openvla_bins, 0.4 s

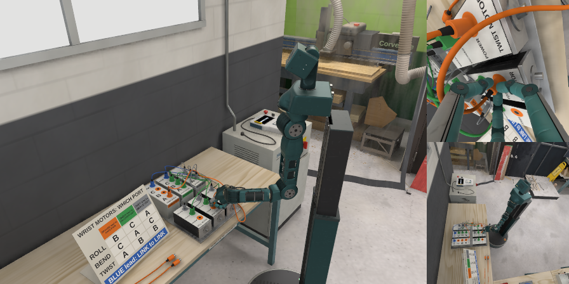R 11 338 1768, -42 57 71, -17 72 -67, 10, tips 0 -18 153, 5 3 147, -15 9 152. Base. Camera 1252, -2 -88 -48

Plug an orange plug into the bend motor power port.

128 125 126 128 128 128 1 128 128 128 128 128 128 128 128 128 128 128 128
